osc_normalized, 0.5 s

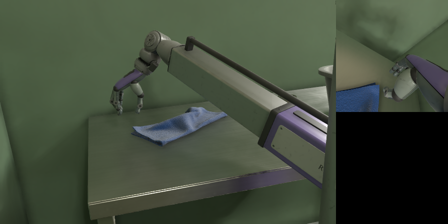R 216 800 77, 1 0 -100, -53 85 -1, 41, tips 15 20 122, 21 76 123, 4 76 123, -12 76 120, -28 78 107. Camera -543 153 388, 80 52 -31, 53 -85 -6

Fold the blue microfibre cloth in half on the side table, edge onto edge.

[0.567, -0.228, 0.029, 0.178, -0.176, 0.136, -0.11, 0.000, -0.013, 0.000, 0.000, 0.012, 0.000, 0.000, 0.013, 0.000, 0.000, 0.012, 0.000, 0.000, 0.012, 0.000]
